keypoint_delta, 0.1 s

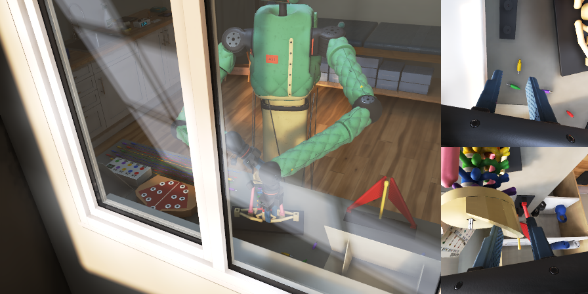R 131 1072 1490, 71 68 -19, 15 11 98, 34. L 121 1105 1233, 0 100 1, 63 -1 78, 34. Base. Camera 2097, -4 53 85, 100 7 0

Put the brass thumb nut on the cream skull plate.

R490485503 L500500500 B500500500
